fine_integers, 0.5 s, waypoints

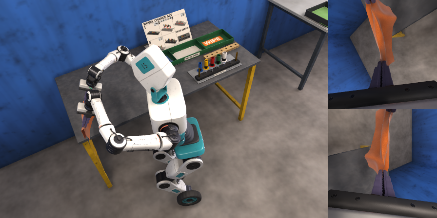R 543 -153 1080, 47 -1 -88, 88 -1 47, 2. L 541 37 1078, 47 -1 -88, -88 1 -47, 2. Base. Camera 89 1035 2264, -2 -65 -76, -99 13 -8
54281,-15256,108039,19585,19385,4759,245,54088,3697,107806,-19383,19548,-4945,250,0,0,0

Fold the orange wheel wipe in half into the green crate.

54222,-15275,108089,19556,19388,4795,15,54054,3676,107817,-19389,19546,-4879,0,-1984,-247,2505
